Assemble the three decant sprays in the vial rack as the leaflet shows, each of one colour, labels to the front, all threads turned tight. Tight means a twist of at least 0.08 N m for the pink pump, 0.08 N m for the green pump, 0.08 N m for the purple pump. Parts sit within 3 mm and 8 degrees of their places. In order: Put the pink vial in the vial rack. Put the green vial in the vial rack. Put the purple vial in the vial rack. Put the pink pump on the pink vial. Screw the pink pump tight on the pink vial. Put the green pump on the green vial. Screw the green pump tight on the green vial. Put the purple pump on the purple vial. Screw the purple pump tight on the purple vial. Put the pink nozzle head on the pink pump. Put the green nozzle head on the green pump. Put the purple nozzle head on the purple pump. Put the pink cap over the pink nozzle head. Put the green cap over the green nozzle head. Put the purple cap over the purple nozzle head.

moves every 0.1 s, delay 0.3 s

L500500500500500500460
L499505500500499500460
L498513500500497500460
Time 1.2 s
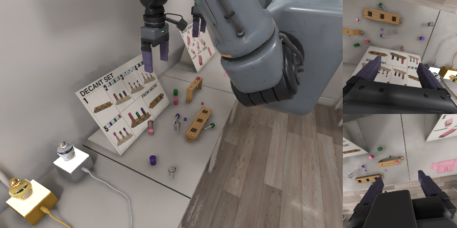C540 R538577508500600502548498588094e610486503 L487575407499600501453500412094e492478334

L496524500500494500500
L494534498500491500460
L493540497500489500471
L493542498500489500500
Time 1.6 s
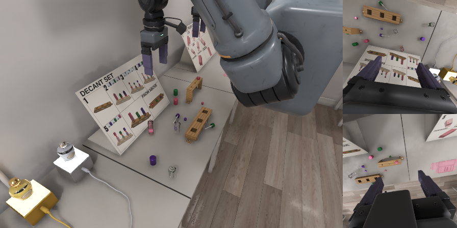C540 R538577508500600502548498588094e610486503 L486579407499600501456500410084e491479334

L493542498500490500500
L493541499501490500500e485520513
L492541499501489501500
L491542499500489501500
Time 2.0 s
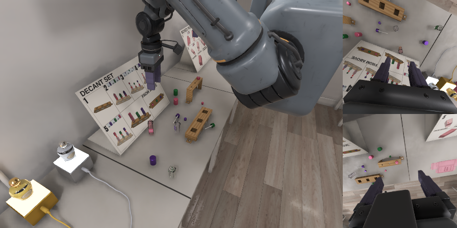C540 R538577508500600502548498588094e610486503 L483597406499600500471500404048e482487339

L492542498500489500500
L493541498500489500500
L494535499501491500500e483532504
L496525499501494500500e486528499
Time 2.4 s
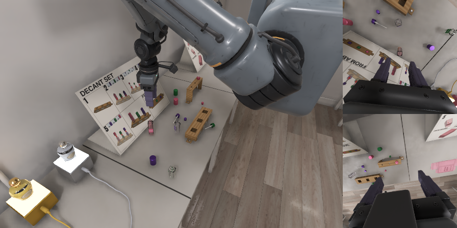C540 R538577508500600502548498588094e610486503 L479616405499600500487500401048e475497346

L497514499500496500500e493515500
L499505500e498505501
hold
hold
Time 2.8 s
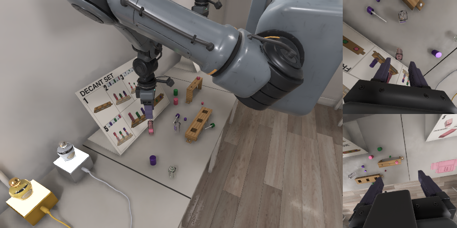C540 R538577508500600502548498588094e610486503 L477629405499600500499500400048e468510348

L500501500
L500505500
L500511500
L500519500
L500525501500499500500
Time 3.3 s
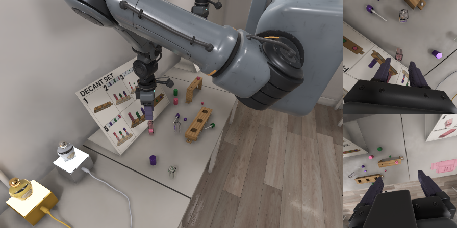C540 R538577508500600502548498588094e610486503 L477630405499600500500500400048e468511348

L500527501500498501500
L500526500
L500521500500499500500
L499515500
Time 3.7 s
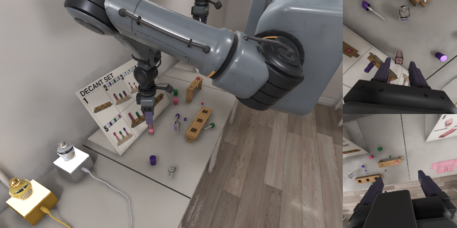C540 R538577508500600502548498588094e610486503 L477638405499600500500500400048e466517351

L499507500
L500502500
hold
hold
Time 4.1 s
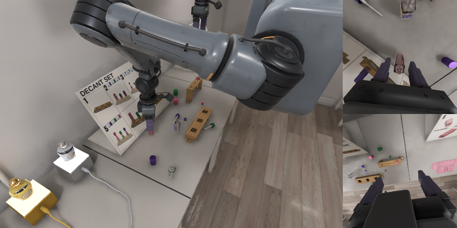C540 R538577508500600502548498588094e610486503 L477647405499600500502500400048e465524354

L501500500500500500496
hold
L500500500500500500496
hold
hold
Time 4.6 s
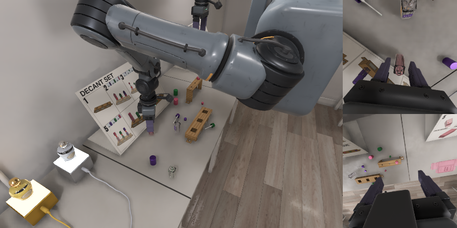C540 R538577508500600502548498588094e610486503 L477648405499600500502500400048e465524354

L500500500500500500496
hold
L500500500500500500496
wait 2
L500500500500500500496
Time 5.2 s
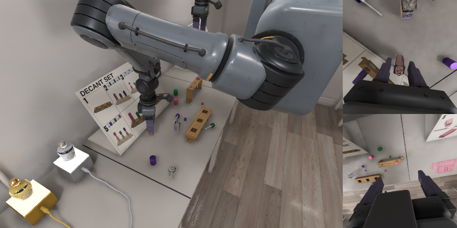C540 R538577508500600502548498588094e610486503 L477648405499600500502500400044e465524354

hold
L500500500500500500496
hold
L500500500500500500496
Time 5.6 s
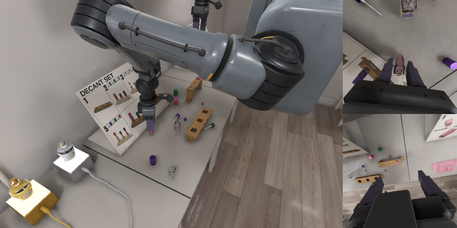C540 R538577508500600502548498588094e610486503 L477648405499600500502500400036e465524354

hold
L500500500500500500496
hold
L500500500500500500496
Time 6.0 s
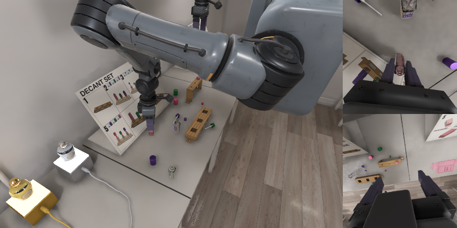C540 R538577508500600502548498588094e610486503 L477648405499600500502500400028e465524354

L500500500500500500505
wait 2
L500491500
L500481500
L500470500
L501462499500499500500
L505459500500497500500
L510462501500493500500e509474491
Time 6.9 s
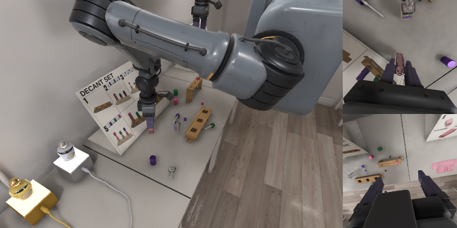C540 R538577508500600502548498588094e610486503 L477644405498600500502500400028e465521353

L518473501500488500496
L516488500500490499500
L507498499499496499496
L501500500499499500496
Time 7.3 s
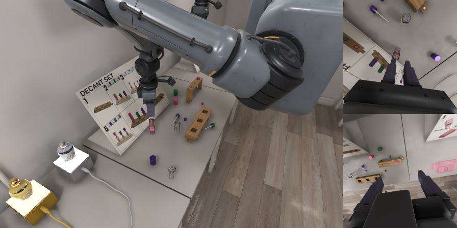C540 R538577508500600502548498588094e610486503 L479627405498600500508500400023e468510348

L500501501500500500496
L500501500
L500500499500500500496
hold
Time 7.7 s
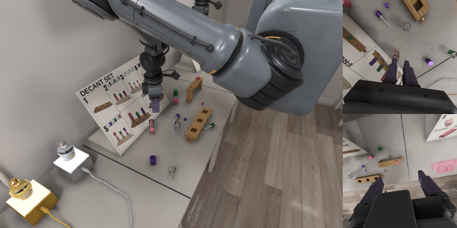C540 R538577508500600502548498588094e610486503 L483623405498600499517500401019e469508348

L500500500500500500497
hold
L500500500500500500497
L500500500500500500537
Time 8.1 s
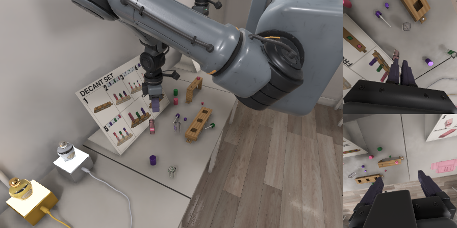C540 R538577508500600502548498588094e610486503 L483624405499600500517500401011e469508347

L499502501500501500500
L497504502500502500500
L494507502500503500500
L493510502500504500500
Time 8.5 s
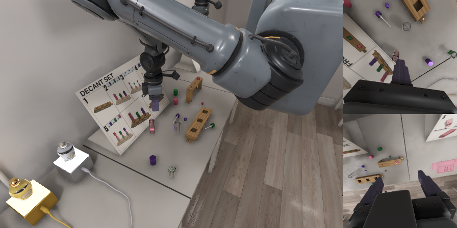C540 R538577508500600502548498588094e610486503 L483624405499600500517500401000e469508347

L493511503500505500500
L492511504500505500500
L493512503500504500500
L495512502500503500500
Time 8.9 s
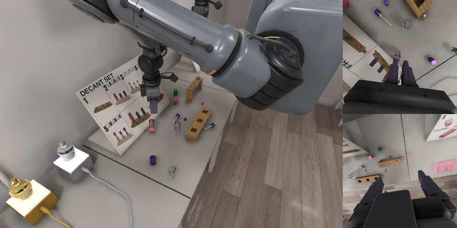C540 R538577508500600502548498588094e610486503 L481627406499600500512500401021e468510349

L497512502
L497513502500501501500
L498513501
L500514500
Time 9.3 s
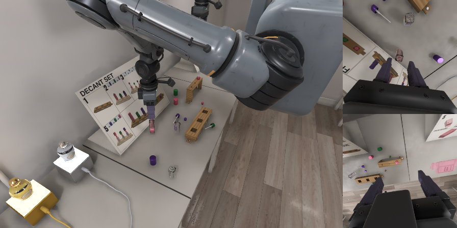C540 R538577508500600502548498588094e610486503 L478632407499600500506500400043e468513351

L500514500
L500513501
L500513500
L500513499
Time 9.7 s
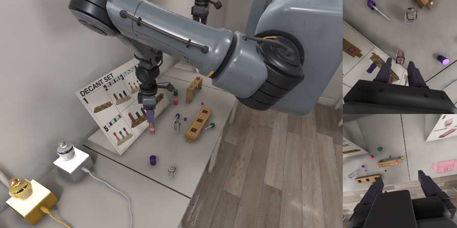C540 R538577508500600502548498588094e610486503 L478638408498600499505500400043e467517354

L501510499
L500507501
hold
L500501500
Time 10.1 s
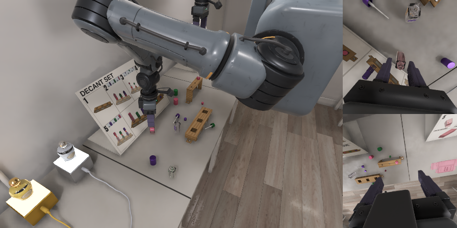C540 R538577508500600502548498588094e610486503 L478644408498600499505499400043e466522355

hold
hold
L500500500500500500496
hold
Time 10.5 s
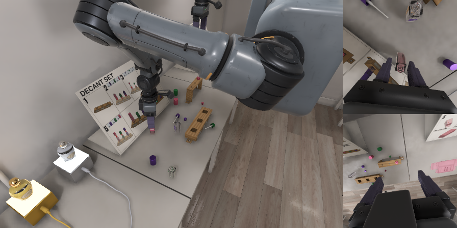C540 R538577508500600502548498588094e610486503 L478646408498600499505500400043e466523356

L500500500500500500496
hold
L500500500500500499496
hold
L500500500500500500496
hold
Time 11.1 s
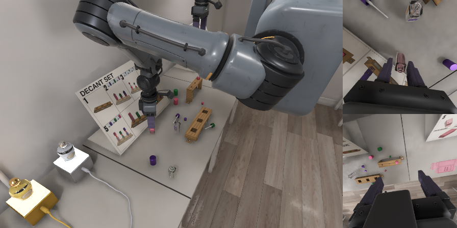C540 R538577508500600502548498588094e610486503 L478646408498600500505500400035e466523356

L500500500500500500496
hold
L500500500500500500496
hold
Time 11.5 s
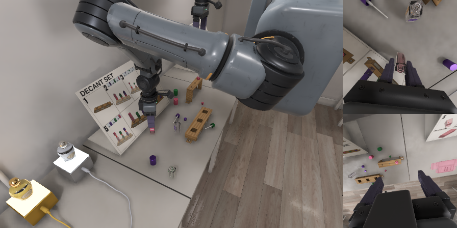C540 R538577508500600502548498588094e610486503 L478646408499600500505500400027e466523356

L500500500500500500496
hold
L500500500500500500496
L500500500500500500505
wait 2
L500496500
L500491500
L500485500
L501479501
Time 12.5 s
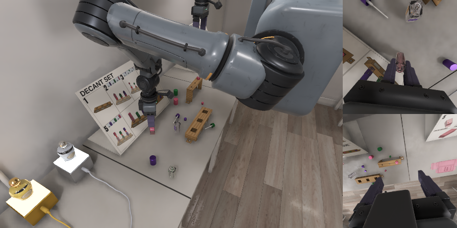C540 R538577508500600502548498588094e610486503 L478646408499600500505500400023e466523356

L500472501
L500467500e506476490
L505466498500497500500e508474490
L512469497500493500500e507479490
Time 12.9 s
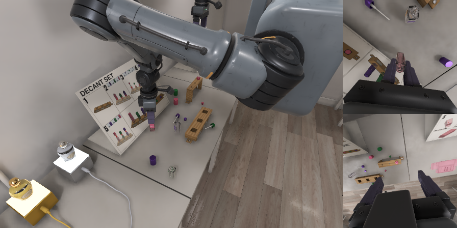C540 R538577508500600502548498588094e610486503 L478639408499600500505500400023e466519354

L519478498500488500500
L524488499500485500500
L526495499500484500500
L527499499500483500500
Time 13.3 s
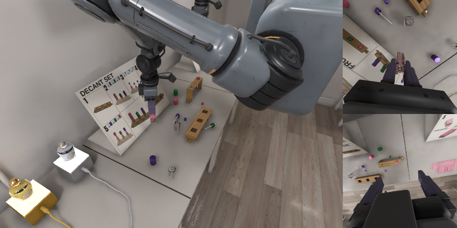C540 R538577508500600502548498588094e610486503 L480625407498600500510500401023e469509349

L526501498500483500500
L526501499500484499500
L527500499500484499500
L527500498500484500500
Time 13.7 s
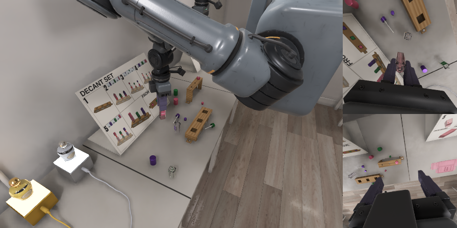C540 R538577508500600502548498588094e610486503 L492622406498600500534500406023e470508350

L527500498500483500500
L527499499500483500500
L526499499500484500500e506499516
L526500498500484500500e506500517
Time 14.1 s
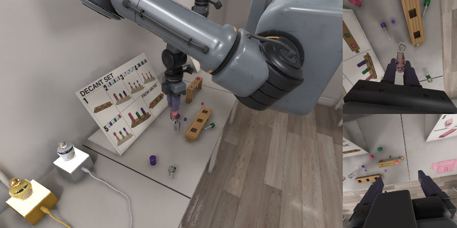C540 R538577508500600502548498588094e610486503 L503622405498600499556500417023e470509355

L526503498500483500500e506504519
L525507498500484499500e507507520
L521515499500487499500e505514521
L515523499500491500500
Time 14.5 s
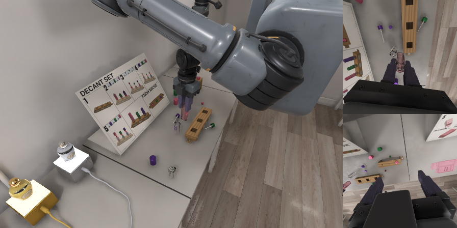C540 R538577508500600502548498588094e610486503 L515622405499600499575500434023e473510362

L508525499500495500500
L502521500
L499515500
L499510500
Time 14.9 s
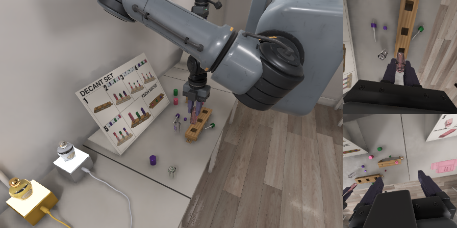C540 R538577508501600502548498588094e610486503 L525629404499600498587500451023e475516371

L500506500
hold
hold
hold
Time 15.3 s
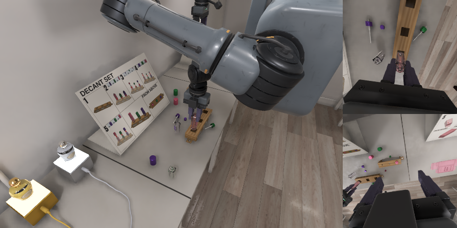C540 R538577508500600502548498588094e610486503 L525636404499600498588500452023e474522374

L501501500
L501503500
L501505500500499500500
L501507500
L501508500
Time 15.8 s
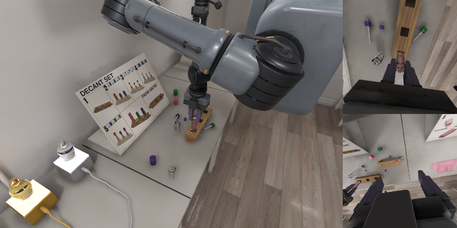C540 R538577508500600502548498588094e610486503 L526637404499600499588500452023e474522375

L501508500
L500508500
L500508500
L500506500
